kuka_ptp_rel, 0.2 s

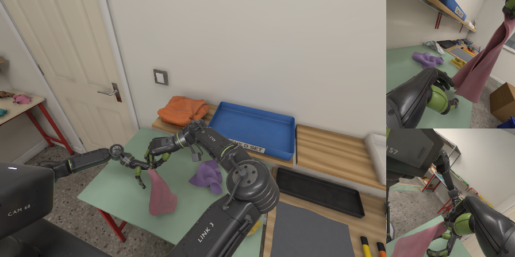R joints 116 26 -124 85 3 68 81, 408 -4 353, -22 36 -91, -48 77 42, 0, tips 16 37 125, 23 49 125, 4 50 125, -13 47 121, -28 49 109. L joints 47 41 -63 82 127 -59 -14, 428 65 146, -61 -61 -50, -70 71 0, 30, tips 15 -24 124, 21 -69 125, 4 -69 125, -12 -69 122, -27 -72 109. Torso joints 450. Base. Camera 65 -306 923, 69 28 -67, 38 -92 0

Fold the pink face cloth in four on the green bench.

L: PTP_REL {A1 0.10, A2 -0.52, A3 -0.13, A4 -0.43, A5 -0.02, A6 -0.83, A7 -0.44}
L: GRIP(30.1)
